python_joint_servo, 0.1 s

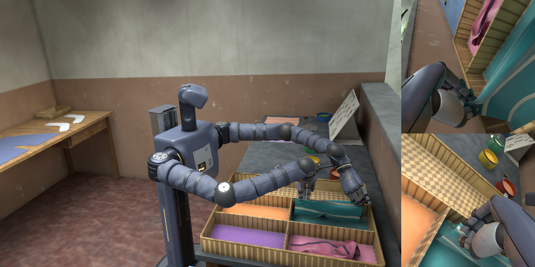R joints 83 3 -70 58 105 -82 -57, 553 96 885, 0 1 -100, -34 94 1, 0, tips 17 36 123, 20 52 124, 5 46 125, -12 47 122, -28 90 109. L joints 91 30 -90 61 95 -43 -52, 762 156 886, 50 16 -85, -33 94 -1, 0, tips 16 -31 123, 20 -45 124, 5 -46 124, -12 -47 121, -28 -90 109. Torso joints 549. Base. Camera 996 -1042 1630, -61 72 -34, 78 62 -8
right.servo_j([1.448, 0.055, -1.215, 1.008, 1.827, -1.433, -0.993])
right.gripper.move(0.000)
right.move_thumb(0.017, 0.036, 0.123)
right.move_index(0.020, 0.052, 0.124)
right.move_middle(0.005, 0.046, 0.125)
right.move_ring(-0.012, 0.047, 0.122)
right.move_little(-0.028, 0.090, 0.109)
left.servo_j([1.584, 0.520, -1.564, 1.069, 1.661, -0.752, -0.912])
left.gripper.move(0.000)
left.move_thumb(0.016, -0.031, 0.123)
left.move_index(0.020, -0.045, 0.124)
left.move_middle(0.005, -0.046, 0.124)
left.move_ring(-0.012, -0.047, 0.121)
left.move_little(-0.028, -0.090, 0.109)
torso.move(0.549)
base.move(0.000, 0.000, 0.000)

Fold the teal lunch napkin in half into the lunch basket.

right.servo_j([1.436, 0.074, -1.212, 1.010, 1.825, -1.439, -1.011])
right.move_thumb(0.016, 0.044, 0.120)
right.move_index(0.021, 0.049, 0.123)
right.move_middle(0.004, 0.043, 0.123)
right.move_little(-0.028, 0.091, 0.109)
left.servo_j([1.574, 0.495, -1.566, 1.052, 1.648, -0.740, -0.901])
left.move_thumb(0.017, -0.041, 0.120)
left.move_index(0.020, -0.039, 0.121)
left.move_middle(0.005, -0.044, 0.124)
left.move_ring(-0.012, -0.047, 0.122)
